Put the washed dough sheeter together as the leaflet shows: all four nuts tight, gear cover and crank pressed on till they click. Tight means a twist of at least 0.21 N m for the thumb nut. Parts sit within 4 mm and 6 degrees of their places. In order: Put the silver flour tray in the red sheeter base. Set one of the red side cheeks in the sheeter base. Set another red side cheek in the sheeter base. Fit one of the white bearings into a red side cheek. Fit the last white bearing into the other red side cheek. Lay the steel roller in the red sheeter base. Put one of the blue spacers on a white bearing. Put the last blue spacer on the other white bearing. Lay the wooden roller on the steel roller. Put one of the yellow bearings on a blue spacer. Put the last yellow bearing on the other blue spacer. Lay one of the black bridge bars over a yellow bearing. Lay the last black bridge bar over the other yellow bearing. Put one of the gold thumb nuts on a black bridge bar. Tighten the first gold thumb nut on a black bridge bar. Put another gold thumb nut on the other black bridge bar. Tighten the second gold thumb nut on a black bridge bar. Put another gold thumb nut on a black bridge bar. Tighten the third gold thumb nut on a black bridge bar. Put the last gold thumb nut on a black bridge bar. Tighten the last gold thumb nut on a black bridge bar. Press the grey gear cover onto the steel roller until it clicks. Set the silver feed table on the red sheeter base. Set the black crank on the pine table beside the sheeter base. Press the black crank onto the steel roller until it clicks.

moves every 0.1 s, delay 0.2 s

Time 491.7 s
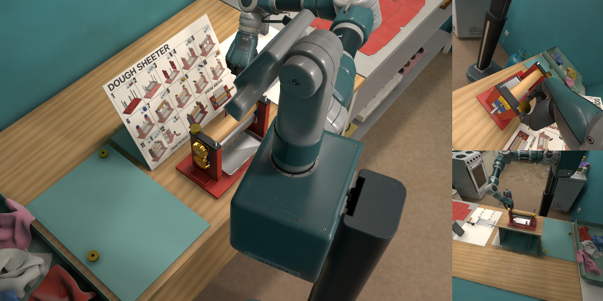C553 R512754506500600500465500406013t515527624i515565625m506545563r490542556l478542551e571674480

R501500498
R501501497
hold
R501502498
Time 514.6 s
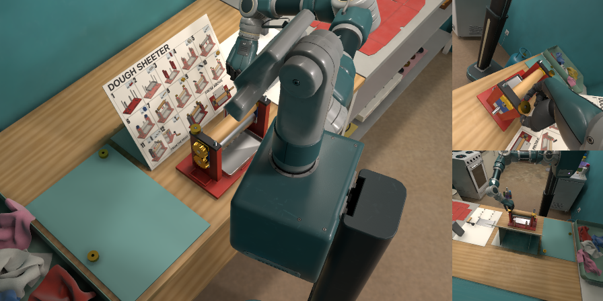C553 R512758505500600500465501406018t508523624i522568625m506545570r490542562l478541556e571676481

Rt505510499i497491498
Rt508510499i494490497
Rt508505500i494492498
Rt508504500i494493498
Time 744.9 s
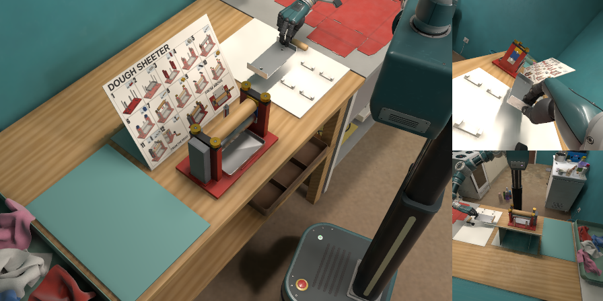C553 R549780578473590466440457432000t514541623i523554626m506555625r490543556l478542551e623709562

R482473481498501501500
R480475479
R479478476498500501500
R478484474
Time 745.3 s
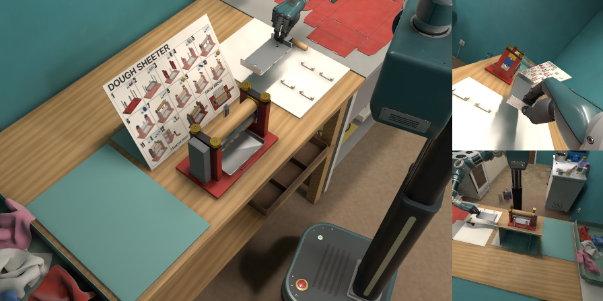C553 R543770571472590465440456433000t514541623i523554625m507555625r490543556l478542551e627706562

R478489473
R478494471
R478497471
R478498470e491504500
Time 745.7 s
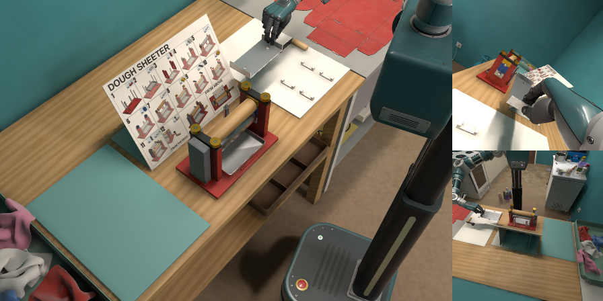C553 R534765561472589464440455434000t514541623i523554625m507555625r490543556l478542551e627705563

R477497470
R476497471
R476498471
R476498470
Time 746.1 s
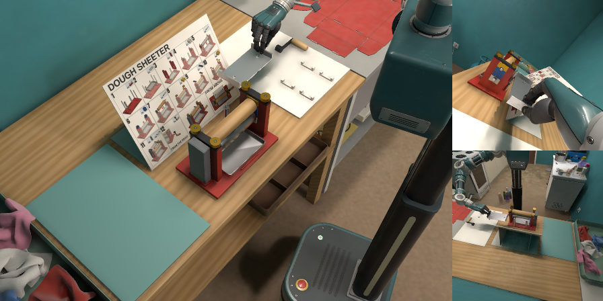C553 R526764551472589464440455434000t514541623i523554625m507555625r490543556l478542551e624707563

R475498470m498479486
R475498470
R476497470e482506498
R478497469
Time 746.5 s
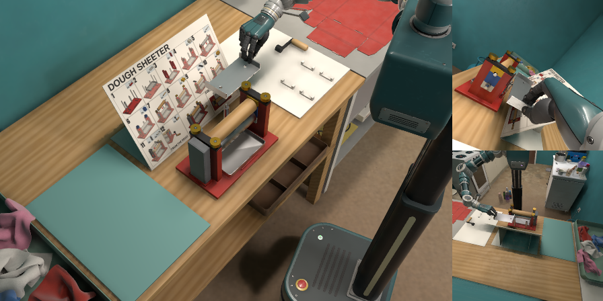C553 R515764538472589464440455434000t514541623i523554625m506555625r490543556l478542551e618711562

R479497468
R481500467
R482500467
R484501467
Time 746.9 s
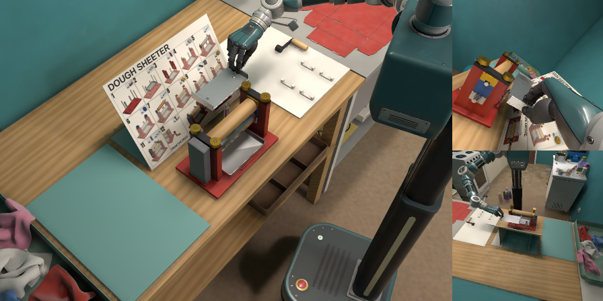C553 R507764527472589464440455434000t514541623i523554625m505555625r490543556l478542551e611713560

R487501468
R494504472e491504497
R501509477
R507510482
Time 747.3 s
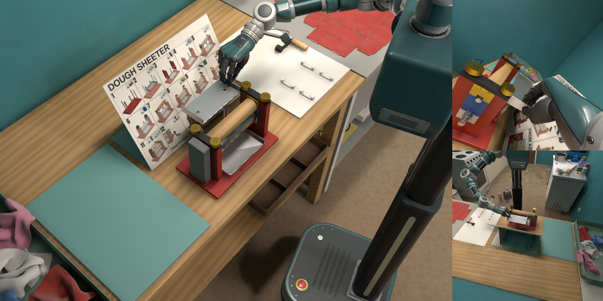C553 R500765513472589464440455434000t514541623i523554625m505555625r490543556l478542551e604717558

R508509487
R505505493
hold
hold
